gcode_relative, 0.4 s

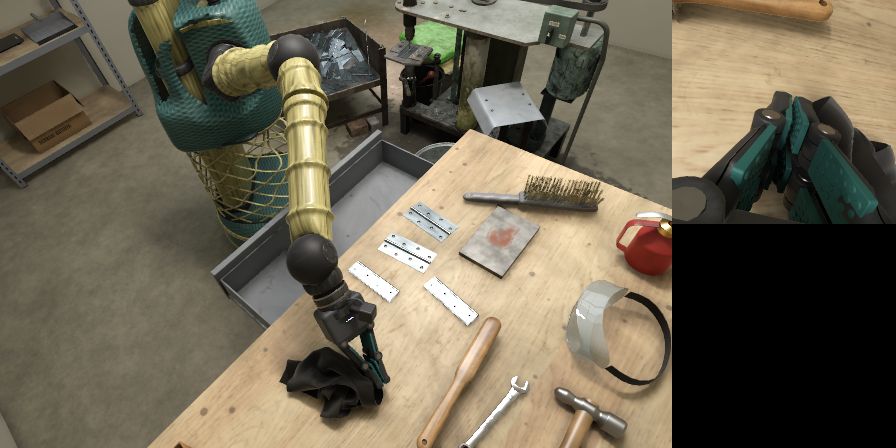R 453 -1218 930, 35 -61 -71, -83 -55 6, 2. Camera 470 -1481 1673, -7 63 -77, 99 -4 -13

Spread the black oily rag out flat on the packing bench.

G91 G1 X7.8 Y-1.4 Z12.8 A0.0 B0.0 C0.0 S0.0
